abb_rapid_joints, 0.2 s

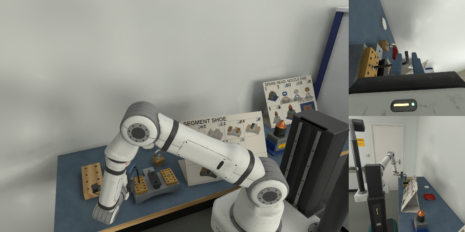R joints 30 56 107 -79 93 73, 339 -416 147, -67 -74 0, 0 0 100, 22. Torso joints 588. Base. Camera 543 343 806, -41 -78 -47, -88 47 0
MoveAbsJ [30.3,55.9,107.2,-78.6,93.2,73.3], vmax, fine, tool0;
g_MoveTo 22.4;
Set_torso [587.7];
Set_base [0.0,0.0,0.0];

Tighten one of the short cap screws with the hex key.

MoveAbsJ [30.2,55.8,107.2,-78.5,93.2,73.2], vmax, fine, tool0;
Set_base [-0.1,0.1,0.0];
